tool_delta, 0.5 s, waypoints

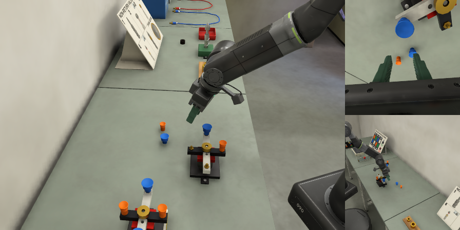R 68 541 703, -30 94 16, -47 0 -88, 40. Base. Camera 1522, 0 61 79, 100 0 0

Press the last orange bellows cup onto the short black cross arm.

R406479615494498483500 B500500500
